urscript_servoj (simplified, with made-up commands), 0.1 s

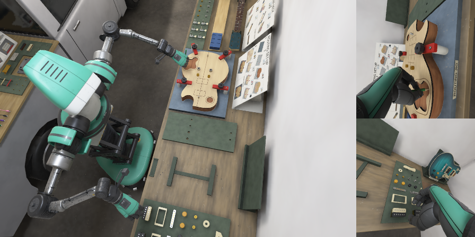R joints 116 92 -87 119 71 -86 51, 453 -416 207, 0 0 -100, 91 -42 -1, 28, tips 15 25 124, 21 68 125, 4 69 125, -12 69 122, -27 71 109. L joints 62 103 -62 111 80 -37 -30, 481 513 92, 27 48 -83, -82 57 6, 0, tips 22 -38 125, 20 -46 121, 6 -38 62, -12 -31 63, -21 -38 54. Torso joints 231. Base. Camera 744 -434 1303, -16 40 -90, 97 22 -8
right: servoj([2.0300, 1.5976, -1.5112, 2.0844, 1.2474, -1.5028, 0.8845])
right: rq_move(181)
right: set_thumb([0.015, 0.025, 0.124])
right: set_index([0.021, 0.068, 0.125])
right: set_middle([0.004, 0.069, 0.125])
right: set_ring([-0.012, 0.069, 0.122])
right: set_little([-0.027, 0.071, 0.109])
left: servoj([1.0844, 1.8024, -1.0748, 1.9336, 1.3972, -0.6465, -0.5189])
left: rq_move(255)
left: set_thumb([0.022, -0.038, 0.125])
left: set_index([0.020, -0.046, 0.121])
left: set_middle([0.006, -0.038, 0.062])
left: set_ring([-0.012, -0.031, 0.063])
left: set_little([-0.021, -0.038, 0.054])
set_torso([0.231])
set_base([0.000, 0.000, 0.0000])

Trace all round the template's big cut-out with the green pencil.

right: rq_move(180)
right: set_thumb([0.015, 0.025, 0.125])
right: set_ring([-0.012, 0.070, 0.122])
right: set_little([-0.028, 0.072, 0.109])
left: servoj([1.0873, 1.8033, -1.0878, 1.9210, 1.4438, -0.6082, -0.5245])
left: rq_move(254)
left: set_thumb([0.025, -0.049, 0.121])
left: set_index([0.020, -0.043, 0.117])
left: set_middle([0.005, -0.040, 0.066])
left: set_ring([-0.011, -0.032, 0.062])
left: set_little([-0.021, -0.037, 0.055])
set_base([0.000, 0.000, -0.0003])
